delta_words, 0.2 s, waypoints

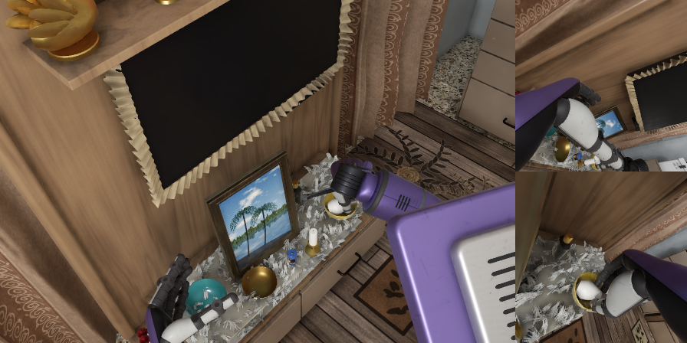R 217 1418 1054, 18 98 -1, 5 0 100, 32, tips 26 51 218, 42 112 220, 11 106 219, -18 75 98, -39 73 89. L -217 1140 611, 64 -17 75, 72 -21 -67, 168, tips 26 18 216, 37 -182 218, 7 -183 219, -22 -184 213, -49 -181 180. Camera 1494, -5 76 65, 100 7 0

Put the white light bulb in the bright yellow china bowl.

R right 1 tipaway 1 cw 1 open 3t500498500i500502500m500502500r500501500l500500501 L left 1
